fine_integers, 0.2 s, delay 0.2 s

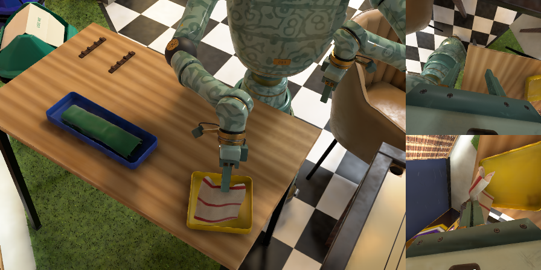R 695 -226 167, 51 -4 -86, -86 8 -51, 3. L 349 108 182, 0 0 -100, 83 -56 0, 56. Base. Camera 1357 -364 1127, -65 7 -75, 2 100 7
69463,-22613,16717,-18422,20121,-5426,311,34878,10839,18201,27726,14771,-21,5642,0,0,0

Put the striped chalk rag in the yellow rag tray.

67225,-22716,12867,-18024,19967,-5951,0,34873,10846,18203,27745,14771,-34,5642,1,10,2
